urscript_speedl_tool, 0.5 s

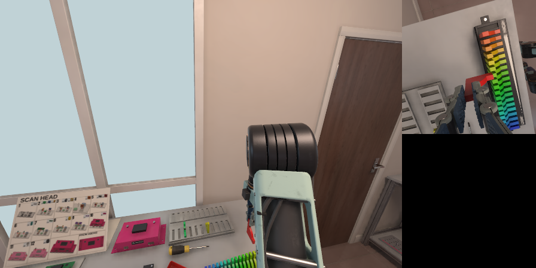R 232 554 490, 0 100 0, 18 0 -98, 13. Base. Camera 757, 0 28 96, 100 0 0

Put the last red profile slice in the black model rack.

speedl(in_tool([0.175, 0.103, 0.017, 0.00, 0.00, 0.00]), a=5)
rq_move(239)
set_base([0.000, 0.000, 0.000])
